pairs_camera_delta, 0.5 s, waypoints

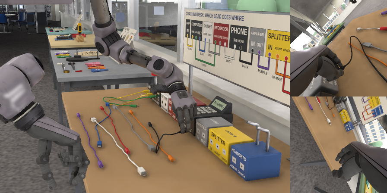R -170 175 751, 13 99 -9, 84 -6 54, 29, tips 15 25 124, 22 69 125, 5 69 126, -11 40 67, -27 38 59. L 136 115 1280, 17 98 6, -17 -3 98, 6, tips 16 -36 124, 21 -58 125, 5 -56 125, -12 -43 56, -28 -41 51. Base. Camera 1291, 0 -97 -26

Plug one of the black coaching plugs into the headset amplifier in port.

R: position x=+0 y=+0 z=+1 rotation rx=+0.1 ry=+0.0 rz=+0.0 grip=-1 thumb thumb_x=+0 thumb_y=+0 thumb_z=+0 index index_x=+0 index_y=+0 index_z=+0 ring ring_x=+0 ring_y=+0 ring_z=+1 little little_x=+0 little_y=+0 little_z=+0 | L: position x=+22 y=+6 z=+9 rotation rx=+0.5 ry=+0.1 rz=-0.5 grip=-6 thumb thumb_x=+1 thumb_y=-21 thumb_z=-8 index index_x=-1 index_y=+10 index_z=-3 middle middle_x=+0 middle_y=+12 middle_z=-6 ring ring_x=+0 ring_y=+0 ring_z=+0 little little_x=+0 little_y=+0 little_z=+0 | base forward=+0 left=+0 turn_left=+0.0
